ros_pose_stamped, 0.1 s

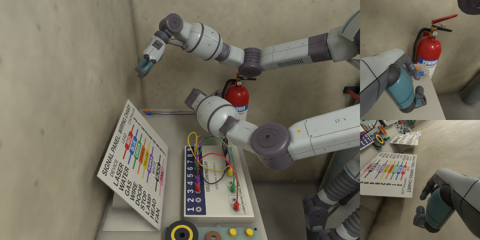R 912 -209 331, 57 10 -82, 12 97 21, 8, tips 24 38 133, 26 79 135, 9 55 93. L 536 -356 46, -63 -4 -78, -7 100 1, 8, tips 24 -38 133, 26 -78 135, 9 -54 93. Base. Camera 703 747 761, 5 -83 -56, -100 -4 -3
right_pose: {position: {x: 0.9121, y: -0.2089, z: 0.3310}, orientation: {x: 0.091, y: 0.949, z: 0.082, w: 0.292}}
right_gripper: {position: 0.0084}
right_thumb: {thumb_x: 0.0241, thumb_y: 0.0378, thumb_z: 0.1331}
right_index: {index_x: 0.0261, index_y: 0.0786, index_z: 0.1355}
right_middle: {middle_x: 0.0088, middle_y: 0.0547, middle_z: 0.0932}
left_pose: {position: {x: 0.5358, y: -0.3557, z: 0.0459}, orientation: {x: 0.036, y: -0.942, z: 0.010, w: 0.332}}
left_gripper: {position: 0.0081}
left_thumb: {thumb_x: 0.0238, thumb_y: -0.0379, thumb_z: 0.1332}
left_index: {index_x: 0.0263, index_y: -0.0785, index_z: 0.1353}
left_middle: {middle_x: 0.0088, middle_y: -0.0543, middle_z: 0.0926}
base: {forward: 0.0000, left: 0.0000, turn_left: 0.000}

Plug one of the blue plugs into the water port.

right_pose: {position: {x: 0.9119, y: -0.2090, z: 0.3312}, orientation: {x: 0.091, y: 0.949, z: 0.083, w: 0.292}}
right_gripper: {position: 0.0086}
right_thumb: {thumb_x: 0.0241, thumb_y: 0.0373, thumb_z: 0.1328}
right_index: {index_x: 0.0255, index_y: 0.0791, index_z: 0.1356}
right_middle: {middle_x: 0.0088, middle_y: 0.0547, middle_z: 0.0934}
left_pose: {position: {x: 0.5499, y: -0.4071, z: 0.0319}, orientation: {x: 0.039, y: -0.941, z: 0.014, w: 0.337}}
left_gripper: {position: 0.0084}
left_thumb: {thumb_x: 0.0230, thumb_y: -0.0376, thumb_z: 0.1327}
left_index: {index_x: 0.0258, index_y: -0.0779, index_z: 0.1353}
left_middle: {middle_x: 0.0088, middle_y: -0.0545, middle_z: 0.0921}
base: {forward: 0.0000, left: -0.0001, turn_left: 0.000}
